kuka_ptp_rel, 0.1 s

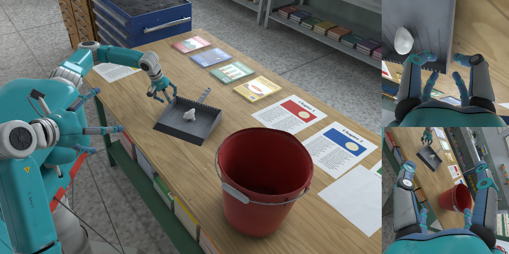R joints 80 44 -3 126 98 -88 114, 318 -82 475, 28 85 -44, 96 -28 8, 126, tips 0 -73 123, 72 0 123, 0 72 123, -72 0 123. L joints -29 77 30 120 -112 79 -134, 317 573 76, 30 16 -94, -81 -47 -34, 44, tips 0 28 123, 30 0 123, 0 -30 123, -30 0 123. Torso joints 419. Camera 646 -611 964, -14 74 -66, 98 18 0

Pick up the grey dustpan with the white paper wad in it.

L: PTP_REL {A1 0.56, A2 -0.37, A3 -2.29, A4 -0.41, A5 -1.35, A6 -1.35, A7 0.28}
L: GRIP(32.0)
L: SET_thumb({thumb_x 0.0, thumb_y 2.6, thumb_z -1.0})
L: SET_index({index_x 1.8, index_y 0.0, index_z -1.0})
L: SET_middle({middle_x 0.0, middle_y -1.8, middle_z -1.0})
L: SET_ring({ring_x -1.8, ring_y 0.0, ring_z -1.0})
